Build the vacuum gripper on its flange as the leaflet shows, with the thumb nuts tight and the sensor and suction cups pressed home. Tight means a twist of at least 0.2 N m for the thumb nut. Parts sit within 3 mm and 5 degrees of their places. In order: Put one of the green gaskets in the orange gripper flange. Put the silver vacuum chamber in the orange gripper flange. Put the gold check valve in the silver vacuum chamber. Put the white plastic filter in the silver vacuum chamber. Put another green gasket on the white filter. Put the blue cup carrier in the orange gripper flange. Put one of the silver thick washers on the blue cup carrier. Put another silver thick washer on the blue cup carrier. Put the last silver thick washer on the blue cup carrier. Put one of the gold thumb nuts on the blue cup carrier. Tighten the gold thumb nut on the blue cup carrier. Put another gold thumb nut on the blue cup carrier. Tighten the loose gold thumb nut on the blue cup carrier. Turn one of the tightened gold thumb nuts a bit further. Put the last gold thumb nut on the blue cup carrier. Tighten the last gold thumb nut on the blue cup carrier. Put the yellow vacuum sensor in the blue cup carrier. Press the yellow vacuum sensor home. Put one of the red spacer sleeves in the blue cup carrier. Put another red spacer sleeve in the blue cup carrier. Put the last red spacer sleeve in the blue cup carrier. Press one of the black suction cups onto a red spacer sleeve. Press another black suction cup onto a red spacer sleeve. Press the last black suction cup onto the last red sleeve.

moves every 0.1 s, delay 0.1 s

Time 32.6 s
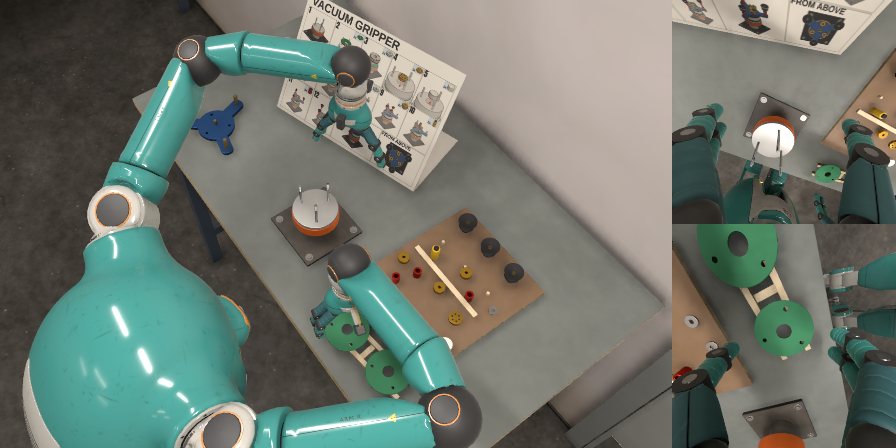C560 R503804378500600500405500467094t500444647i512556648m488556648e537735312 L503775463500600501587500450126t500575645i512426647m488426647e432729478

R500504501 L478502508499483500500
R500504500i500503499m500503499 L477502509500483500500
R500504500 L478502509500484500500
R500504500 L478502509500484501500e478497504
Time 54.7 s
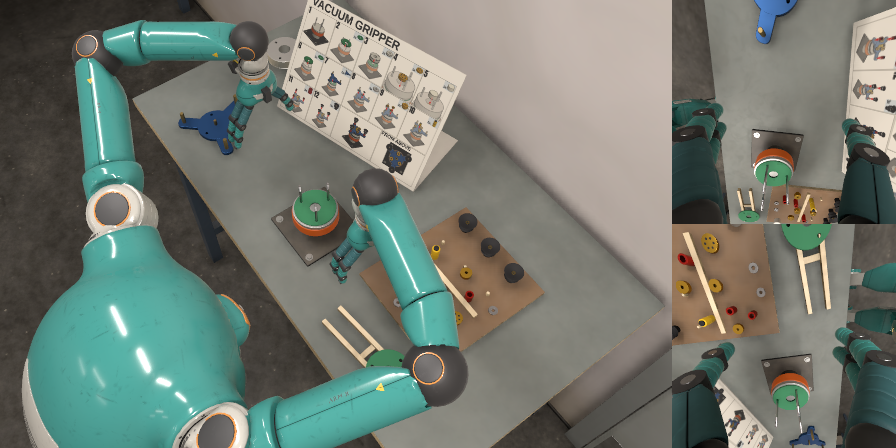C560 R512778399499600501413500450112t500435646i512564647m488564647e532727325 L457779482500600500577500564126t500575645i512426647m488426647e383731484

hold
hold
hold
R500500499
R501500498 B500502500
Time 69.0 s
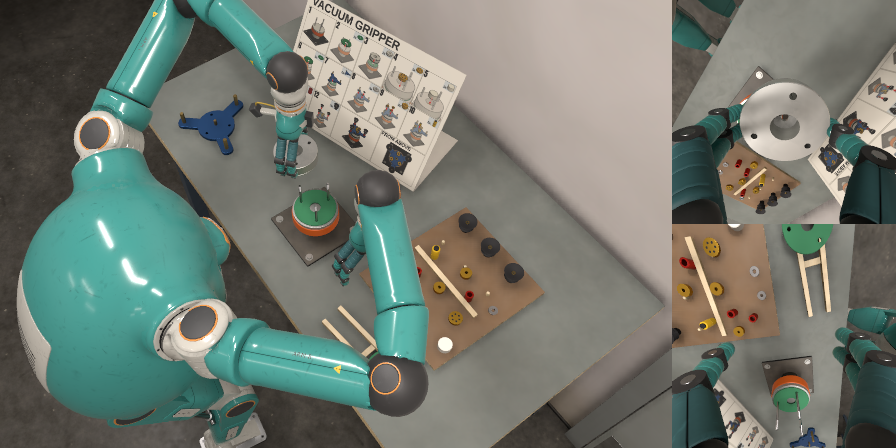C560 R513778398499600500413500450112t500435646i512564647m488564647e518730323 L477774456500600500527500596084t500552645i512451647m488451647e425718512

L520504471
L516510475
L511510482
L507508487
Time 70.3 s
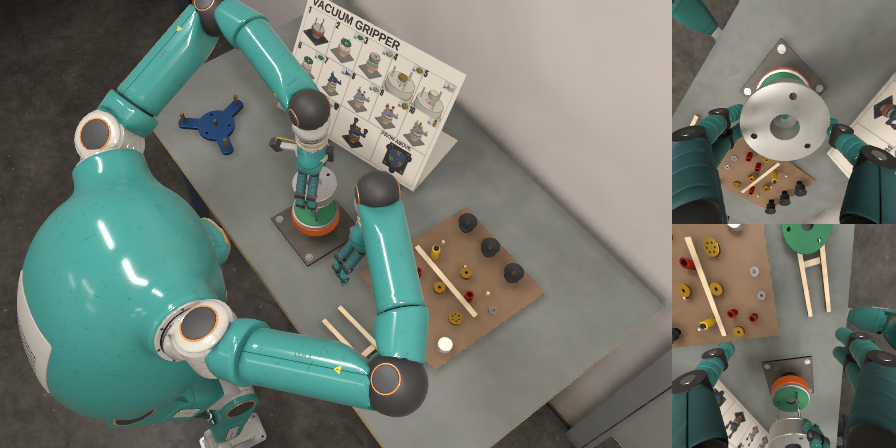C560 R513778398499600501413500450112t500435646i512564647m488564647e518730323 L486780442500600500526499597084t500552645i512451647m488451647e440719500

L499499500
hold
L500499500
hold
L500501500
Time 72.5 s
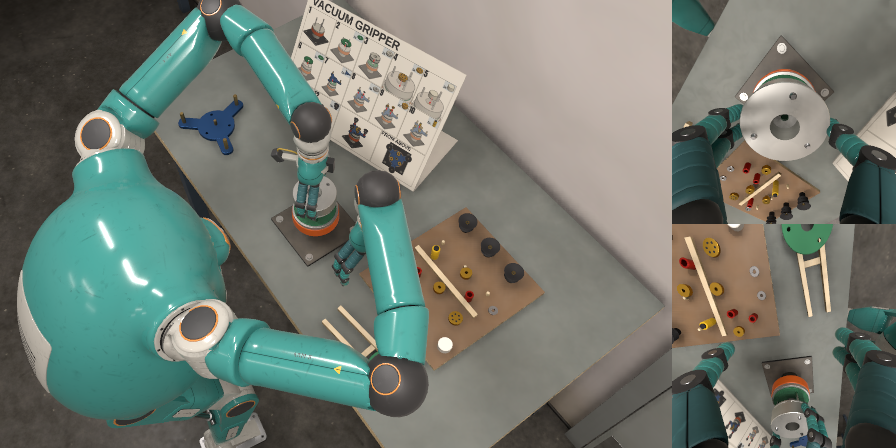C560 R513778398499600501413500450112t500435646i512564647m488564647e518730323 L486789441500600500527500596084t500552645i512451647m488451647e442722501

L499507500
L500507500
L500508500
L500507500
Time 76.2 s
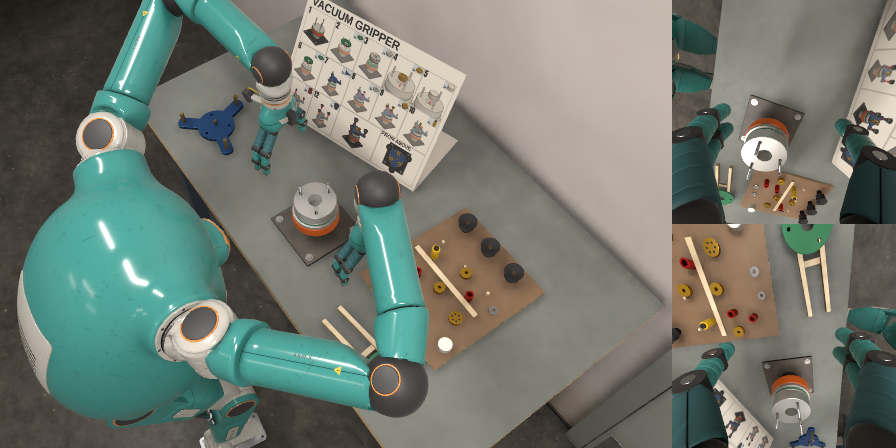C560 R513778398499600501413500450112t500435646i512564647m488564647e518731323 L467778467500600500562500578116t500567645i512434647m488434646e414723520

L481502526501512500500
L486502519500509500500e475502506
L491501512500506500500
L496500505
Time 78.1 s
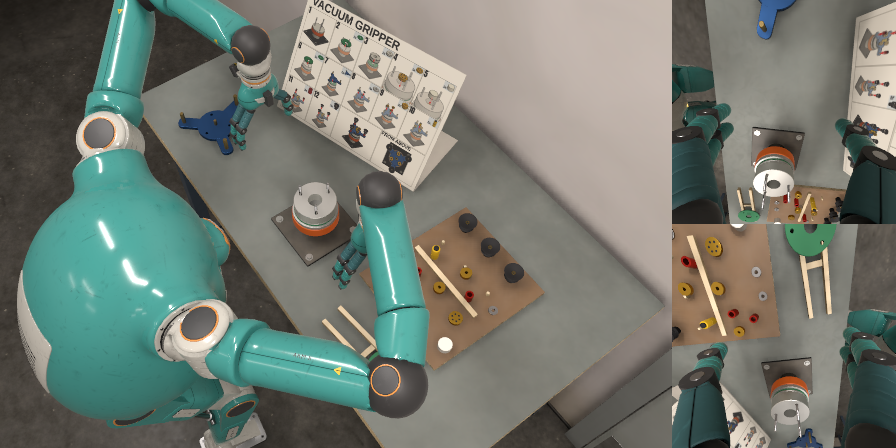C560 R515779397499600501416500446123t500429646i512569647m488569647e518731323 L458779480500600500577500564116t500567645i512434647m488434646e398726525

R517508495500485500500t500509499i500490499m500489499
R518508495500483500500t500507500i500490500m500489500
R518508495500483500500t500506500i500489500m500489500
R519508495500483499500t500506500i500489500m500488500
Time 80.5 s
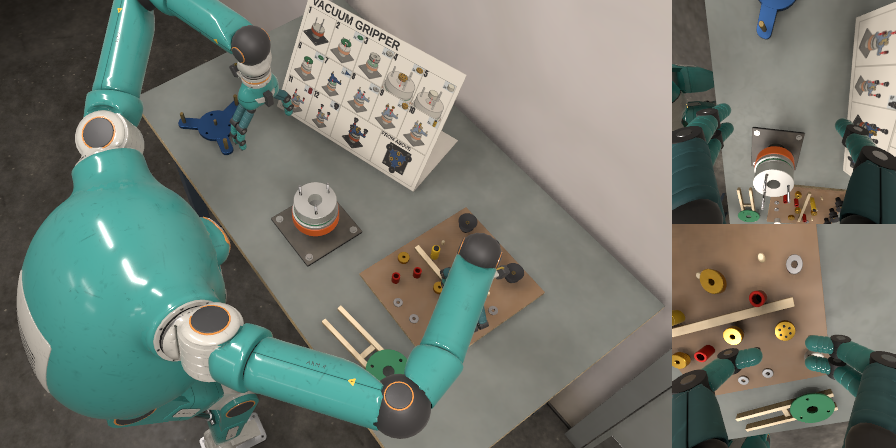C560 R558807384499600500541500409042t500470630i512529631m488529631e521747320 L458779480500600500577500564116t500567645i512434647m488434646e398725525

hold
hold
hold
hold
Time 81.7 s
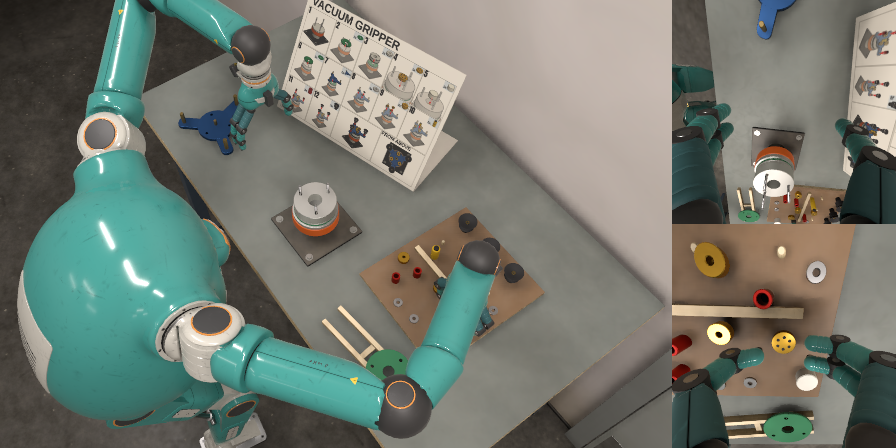C560 R559814384500600500565500424039t500471630i512528631m488528631e521749320 L458779480500600500577500564116t500567645i512434647m488434646e399727525

R500510500
R500509500500500500500
R500508500
R500506500
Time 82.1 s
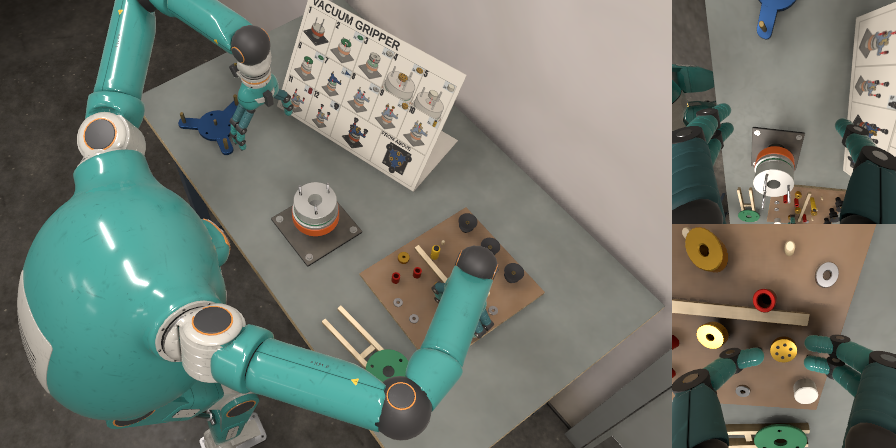C560 R559818385500600501568500427039t500471630i512528631m488528631e522751320 L458779480500600500577500564116t500567645i512434647m488434646e398727525

R500505500
hold
hold
hold
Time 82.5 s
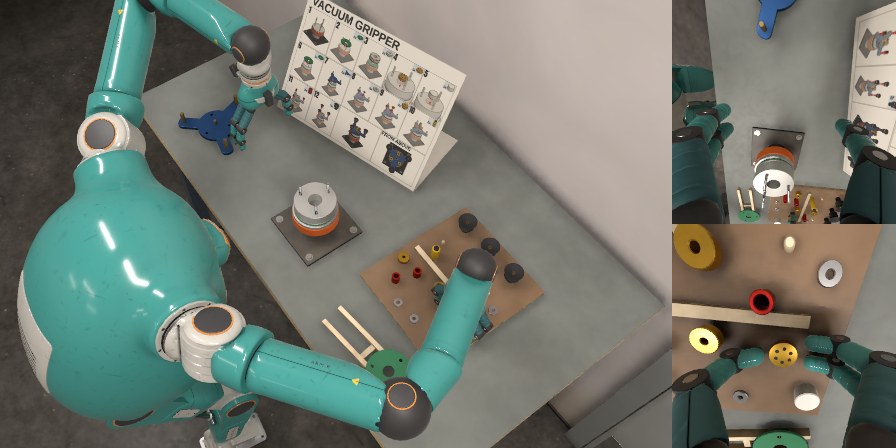C560 R559819385500600500568500427039t500471630i512528631m488528631e522752320 L458779480500600500577500564116t500567645i512434647m488434646e399727525

Rt500505500i500495500m500495500
hold
Ri500495500m500495500
Rt500503500i500495500m500495500
Ri500495500m500495500
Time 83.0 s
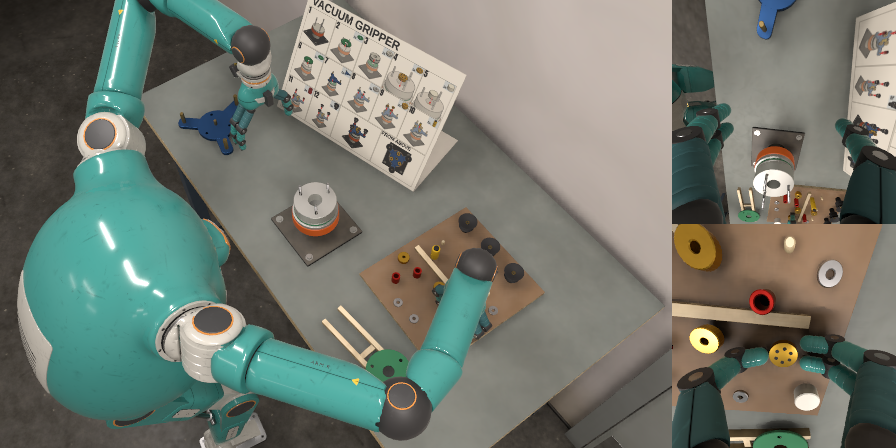C560 R559819385500600501568500427030t500476630i512523630m488523631e522752320 L458779480500600500577500564116t500567645i512434647m488434646e398727525

Rt500502500i500495500m500495500
Rt500503500i500495500m500495500
Rt500504499i500495500m500499499
Rt500499499i500495500m500500499
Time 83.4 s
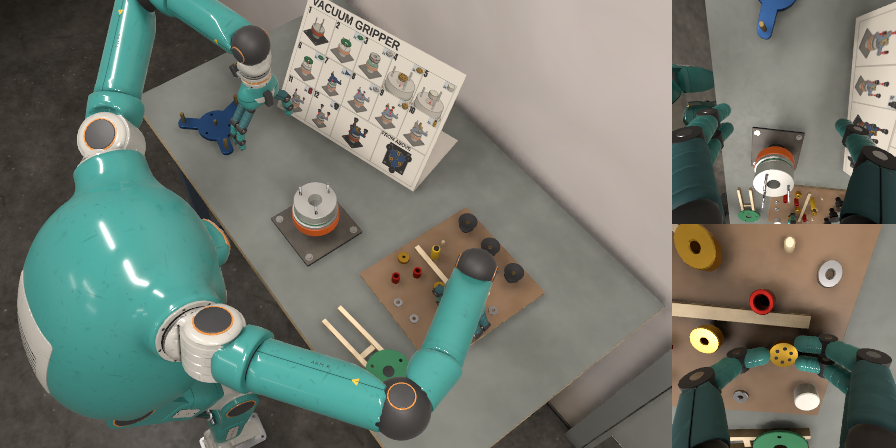C560 R559819384500600501568500427023t500478630i512517630m488518631e522752320 L458779480500600500577500564116t500567645i512434647m488434646e398727525

Ri500495500
Rt500501499i500499499m500498499
Rt500505499m500497499
Rt500504499
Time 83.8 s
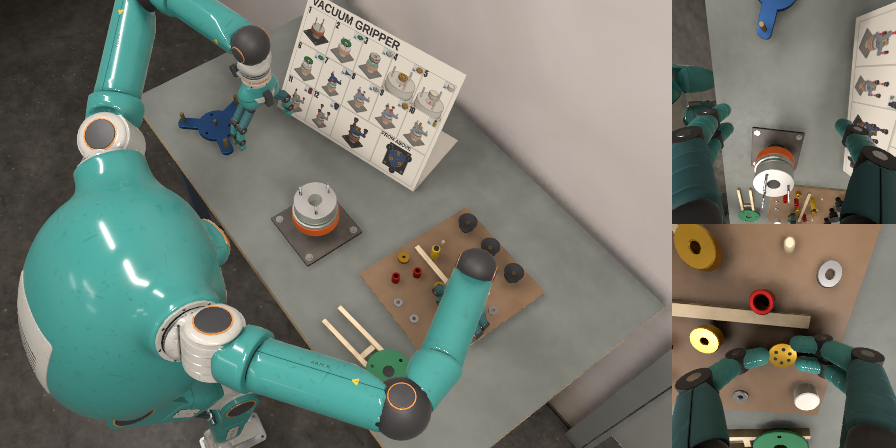C560 R559819385500600501568500427022t500477629i512514631m488518630e522752320 L458779480500600500577500564116t500567645i512434647m488434646e399727525

R500499500
R500496500i500499500
R500493500
R499492500m500497499
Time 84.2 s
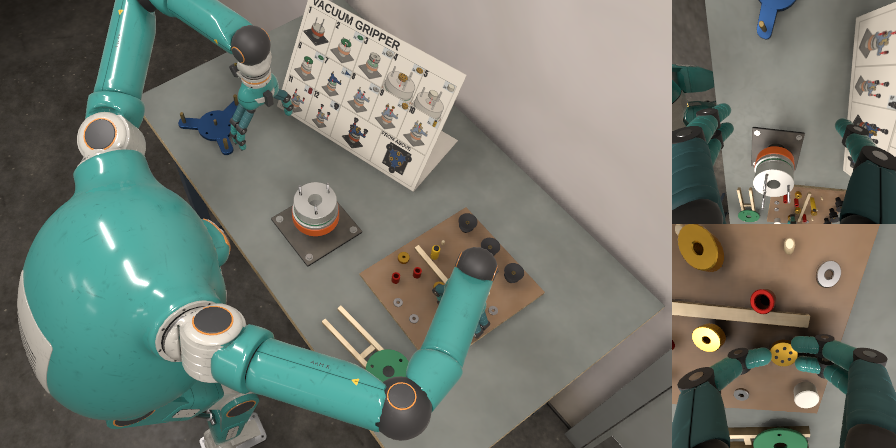C560 R559818385500600501568500427021t500479629i512515630m488518630e522752320 L458779480500600500577500564116t500567645i512434647m488434646e399727525

R499492500
R500492500
R501493500i500498499
Rm500497499
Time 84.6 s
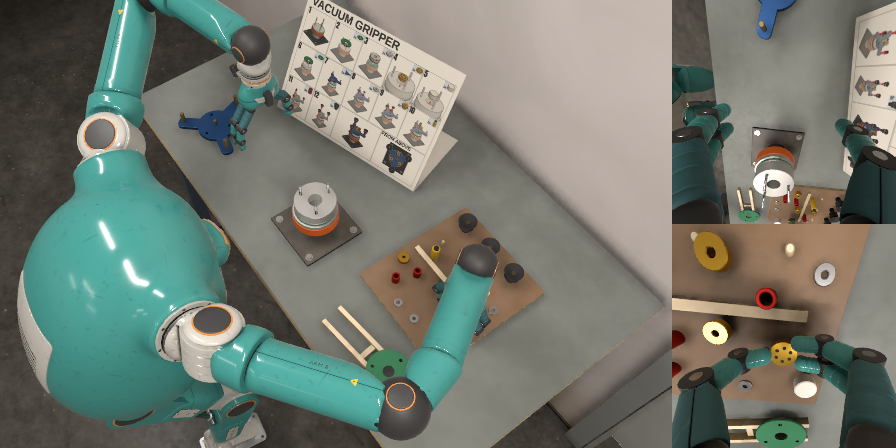C560 R559815385500600501568500427020t500479629i512515630m488518631e521750320 L458779480500600500577500564116t500567645i512434647m488434646e398727525

hold
hold
R498491501
R496481501
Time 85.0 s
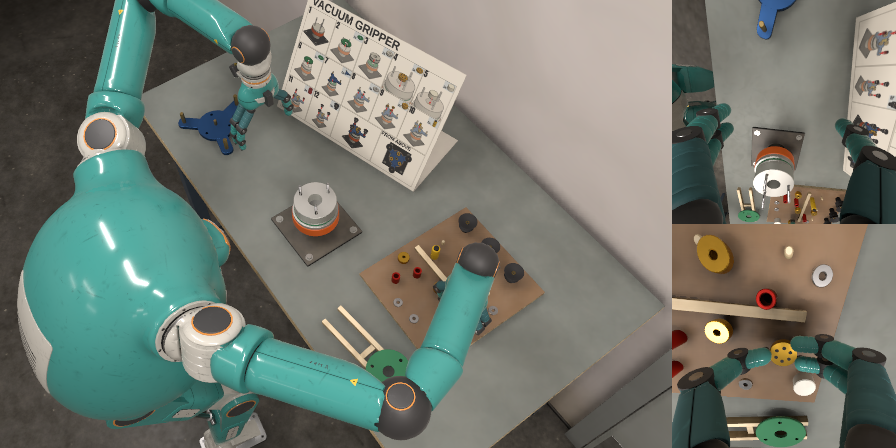C560 R559814384500600500568500427020t500479629i512515630m488518631e521750320 L458779480500600500577500564116t500567645i512434647m488434646e399727525

R494473503
R491469505
R485472509499503500500
R480477513499506500500e500488505
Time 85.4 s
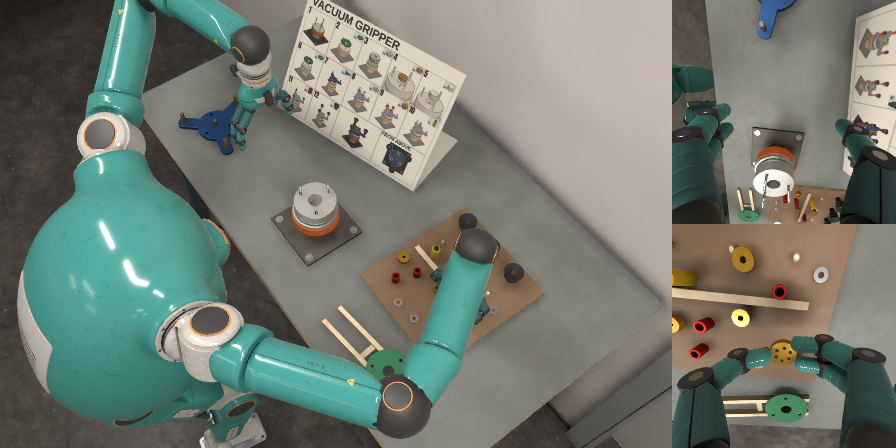C560 R556802386501600501568500426020t500479629i512514630m488518631e521746320 L458779480500600500577500564116t500567645i512434647m488434646e398727525

R475483517500509501500
R473487519500511501500
R472489521500512500500
R472489521500511500500
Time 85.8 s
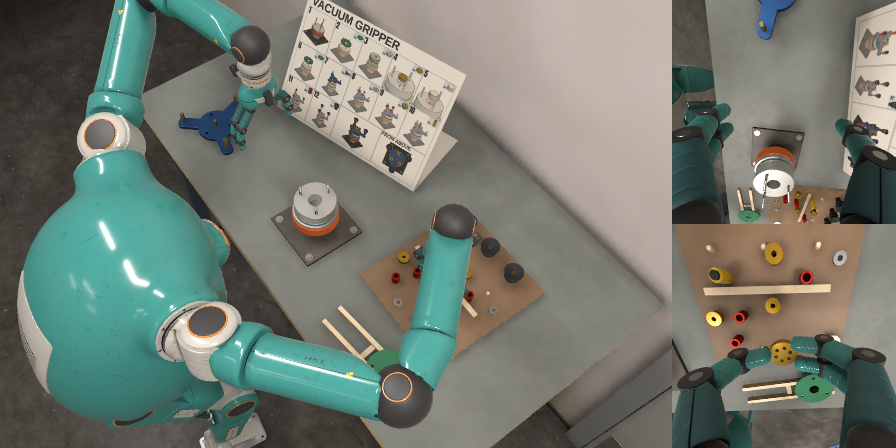C560 R545795394500600500557500418020t500479629i512514630m488518631e521743322 L458779480500600500577500564116t500567645i512434647m488434646e399727525

R472489521500511501500
R472489521500511501500
R472490521500510500500
R472490521500511500500
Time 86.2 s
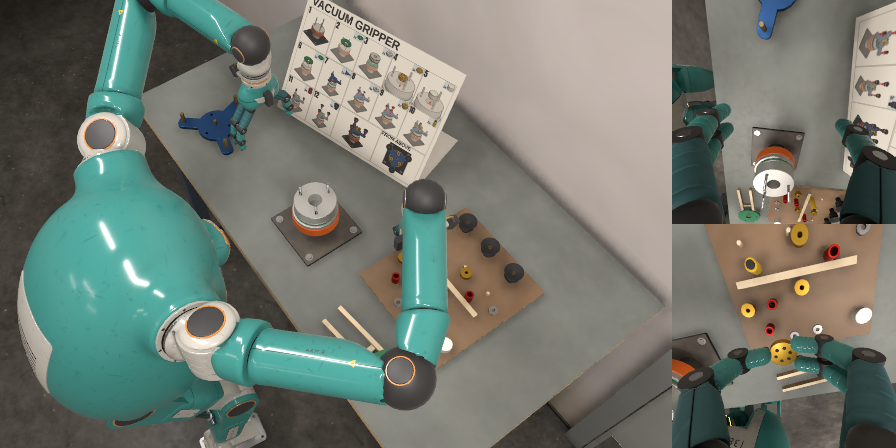C560 R534791402500600500544500410020t500479629i512514630m488518631e523741328 L458779480500600500577500564116t500567645i512434647m488434646e399727525

R473489521500511501500e502491520
R473489521500510501500
R473489521500510500500
R472491520500511501500
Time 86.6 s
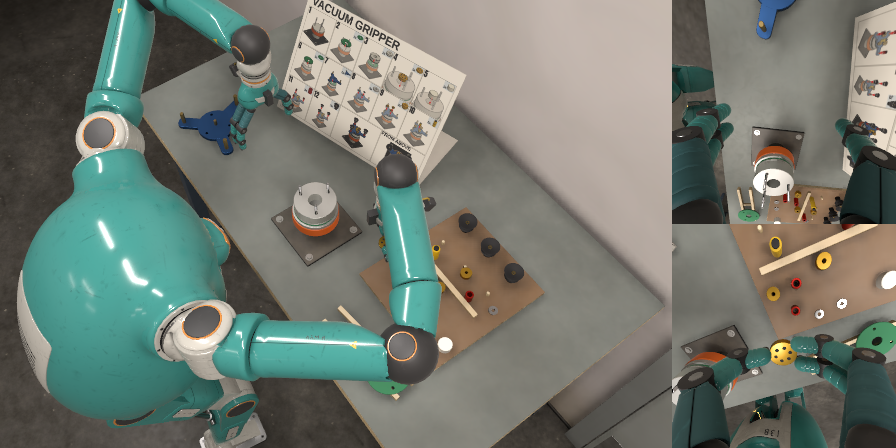C560 R521786412500600500528500404020t500479629i512514630m488518631e524737337 L458779480500600500577500564116t500567645i512434647m488434646e398726525

R472489521500511501500
R472489521500511500500
R472491522500511500500
R472493522500510500500
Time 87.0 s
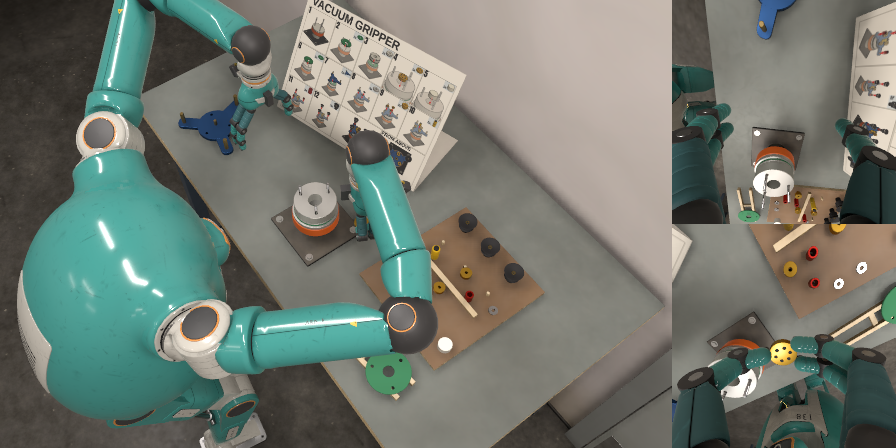C560 R509781421500600499511500401020t500479629i512514630m488518631e524734348 L458779480500600500577500564116t500567645i512434647m488434646e398726525

R473496523500506500500e495491528
R473497524 Le501501500
R474500525t500503500m500496498e494494530
R475506524
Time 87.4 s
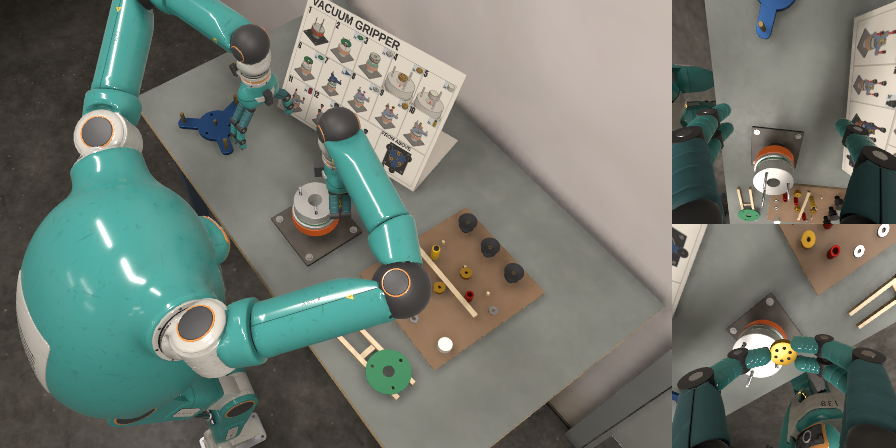C560 R497780432500600499504499400020t500479629i512514630m488518631e522730360 L458780480500600500577500564116t500567645i512434647m488434646e398725525

R476498523501500500500
R479504519
R487508513
R493510507
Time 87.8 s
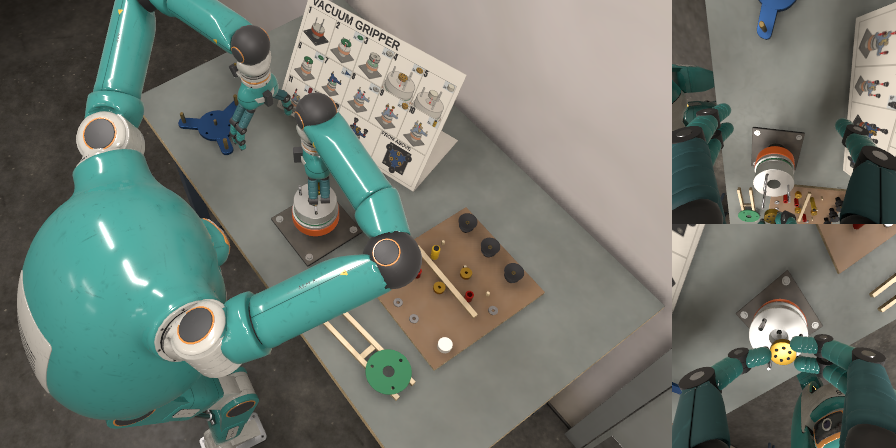C560 R487781441500600499504499400020t500479631i512514630m488517630e519730373 L458779480500600500577500564116t500567645i512434647m488434646e399727525

R497508502
hold
hold
hold
R501500500501500500500
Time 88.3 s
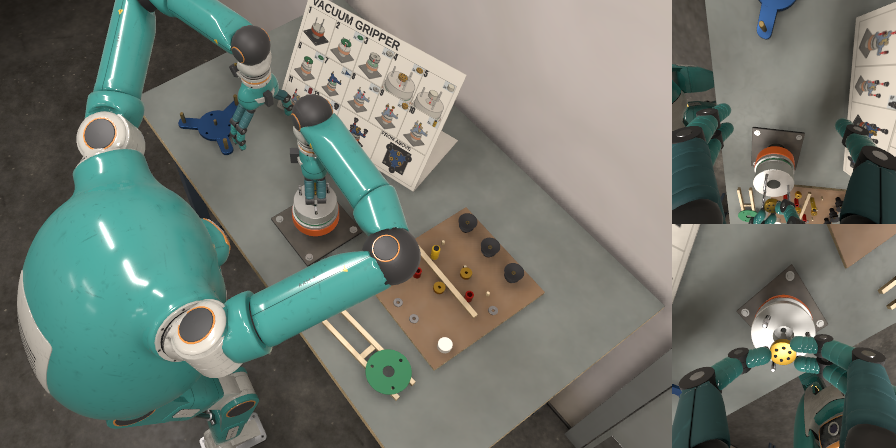C560 R486784442500600499504499400020t500479631i512514630m488517630e519731375 L458779480500600500577500564116t500567645i512434647m488434646e399727525

R501501500502501501500
R500502499503502502500
R500502499504502502500
R500503499504502501500
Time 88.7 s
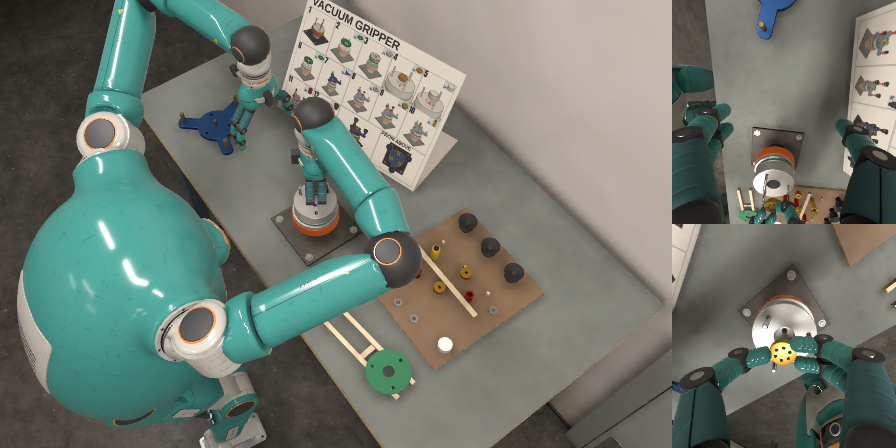C560 R486784442498600502502502400020t500479631i512514630m488517630e520732373 L458779480500600500577500564116t500567645i512434647m488434646e399727525

R500504499503502501500
R500505499
R500507500
R500508501
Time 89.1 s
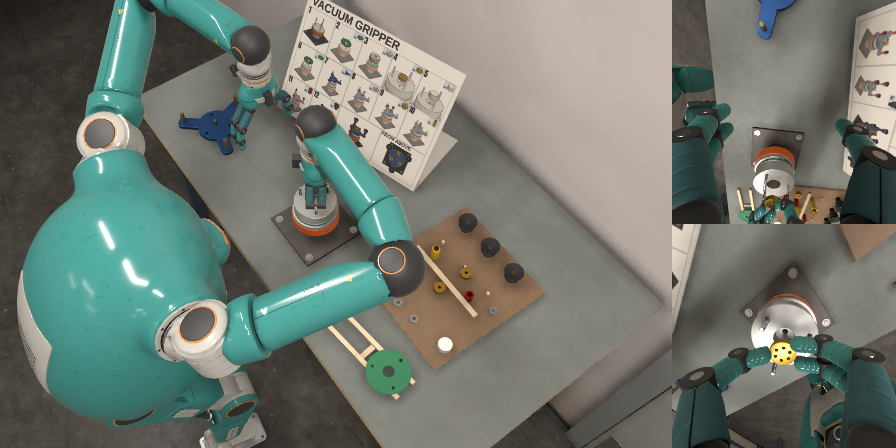C560 R486786442497600507500507400020t500479631i512514630m488517630e521733371 L458779480500600500577500564116t500567645i512434647m488434646e399727525

R500508500
R499507500
R500507500
R500506500
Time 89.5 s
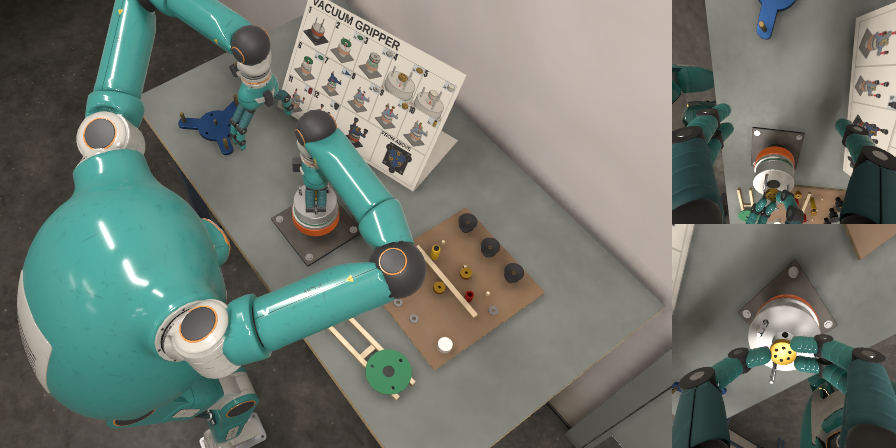C560 R486789442497600506500506400020t500479631i512514630m488517630e521735371 L458779480500600500577500564116t500567645i512434647m488434646e399727525

R500506500
R500505500
R500503500
hold
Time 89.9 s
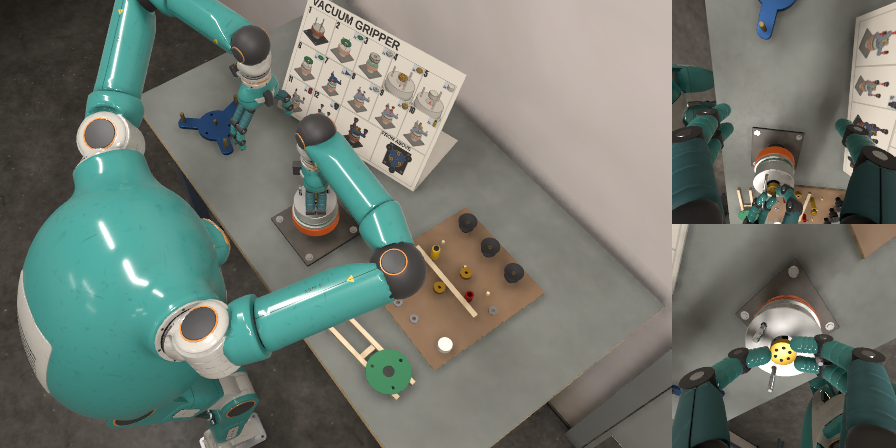C560 R486792442497600506500506400020t500479631i512514630m488517630e522737371 L458779480500600500577500564116t500567645i512434647m488434646e399727525

R500501500
hold
R500500500
hold
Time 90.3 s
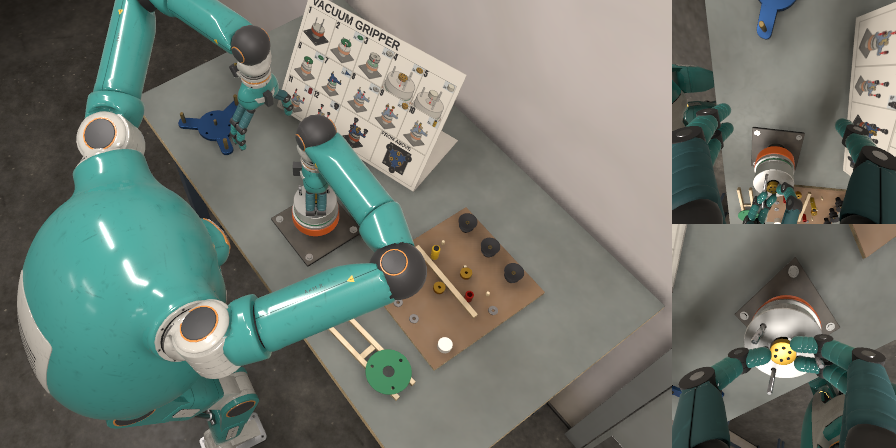C560 R486792442497600506500506400020t500479631i512514630m488517630e522737371 L458779480500600500577500564116t500567645i512434647m488434646e399727525

R500500500
R500502500
R500503500
R500503500
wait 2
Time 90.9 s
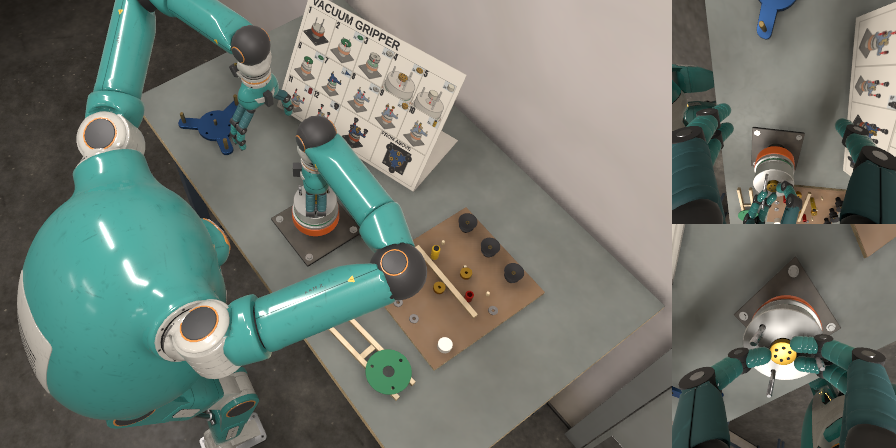C560 R486793442497600506500506400020t500479631i512514630m488517630e522737371 L458779480500600500577500564116t500567645i512434647m488434646e399727525

hold
Rt500502499i500499500m500499500
Rt500500501i500499500m500499500
Rt500498500i500502500m500502500
Rt500497500i500503500m500503500
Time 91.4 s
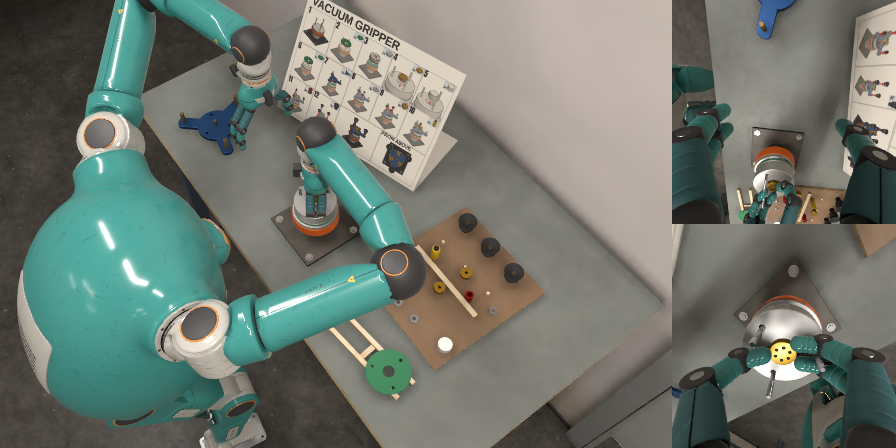C560 R486793442497600506500506400020t500479631i512514630m488517630e522737371 L458779480500600500577500564116t500567645i512434647m488434646e399727525

Rt500493499i500510500m500508500
Rt500493499i500513500m500509500
hold
hold
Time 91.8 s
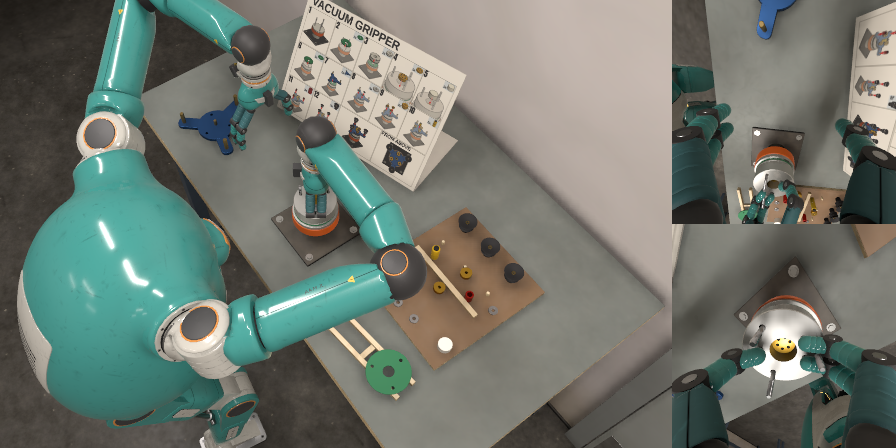C560 R486793442497600506500506400032t500473630i512522630m488524630e522737371 L458779480500600500577500564116t500567645i512434647m488434646e399727525

Rm500502500
hold
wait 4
R500494500
R500488499
